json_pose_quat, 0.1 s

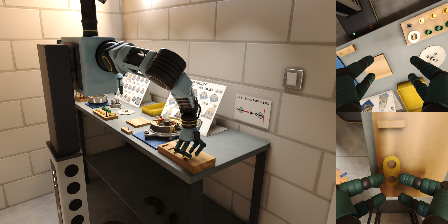R 301 -383 47, 0 -8 -100, 100 4 0, 19, tips 19 -18 109, 19 18 109, -19 18 109, -19 -18 109. L 304 334 199, 0 0 -100, 34 94 0, 62, tips 18 39 131, 19 -39 131, -19 -39 132, -19 40 132. Base. Camera -308 -1103 527, 54 79 -29, 82 -57 0
{"right": {"position": [0.301, -0.383, 0.047], "rotation": [0.031, 0.691, 0.721, -0.029], "gripper": 0.019, "thumb": [0.019, -0.018, 0.109], "index": [0.019, 0.018, 0.109], "middle": [-0.019, 0.018, 0.109], "ring": [-0.019, -0.018, 0.109]}, "left": {"position": [0.304, 0.334, 0.199], "rotation": [0.001, 0.173, 0.985, -0.002], "gripper": 0.062, "thumb": [0.018, 0.039, 0.131], "index": [0.019, -0.039, 0.131], "middle": [-0.019, -0.039, 0.132], "ring": [-0.019, 0.040, 0.132]}, "base": [0.000, 0.000, 0.000]}

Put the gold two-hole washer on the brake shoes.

{"right": {"position": [0.301, -0.383, 0.045], "thumb": [0.019, -0.018, 0.108], "index": [0.019, 0.018, 0.108], "middle": [-0.019, 0.018, 0.108]}, "left": {"ring": [-0.019, 0.039, 0.132]}}
